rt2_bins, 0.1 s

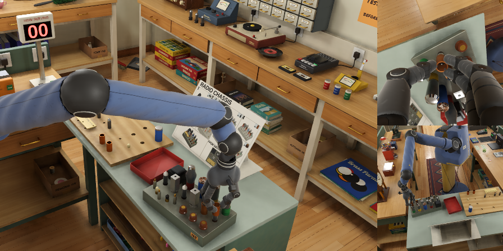R 77 -1062 128, 4 4 -100, -31 95 3, 12, tips 0 -18 176, 15 17 178, -15 17 178. Base. Camera -1025 -982 1127, 85 3 -53, 8 -99 6

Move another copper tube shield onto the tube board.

0 129 130 142 128 128 128 254 128 128 128 128 128 128 128 128 128 128 128 128
